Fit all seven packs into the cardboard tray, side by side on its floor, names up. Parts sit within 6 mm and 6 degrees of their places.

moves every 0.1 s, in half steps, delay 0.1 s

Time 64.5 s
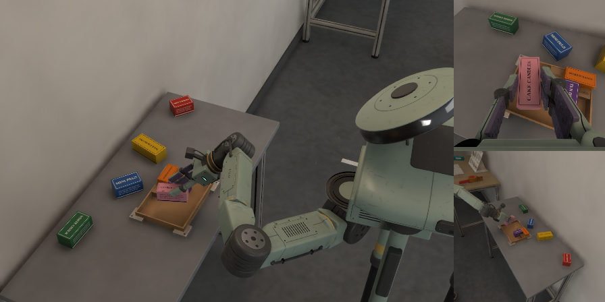C542 R462817560426567508511500599036e508773464

R554506600500534500500
R547510586500530500500
R538514567500524500500
R528520548502516498500
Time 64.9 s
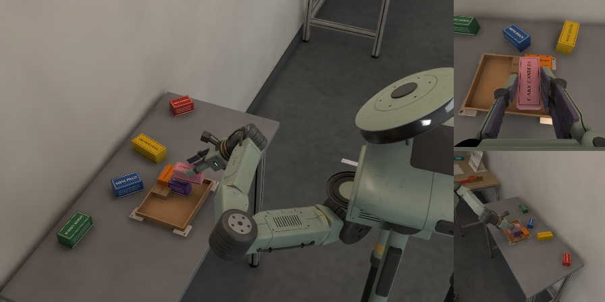C542 R473819580430567525534501594036e501773475

R519524533502512498500
R509516515
hold
hold
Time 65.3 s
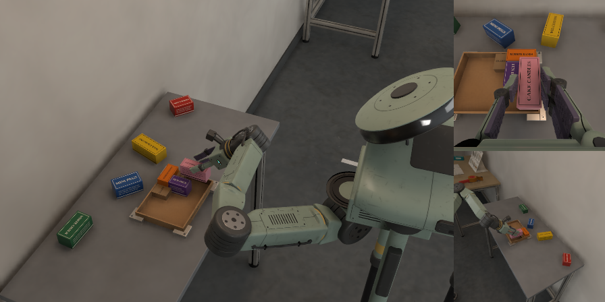C542 R476823586432567530540500591036e498775480

R500500500
hold
R500504500
R500510500500500502500
R502516500
R502518500
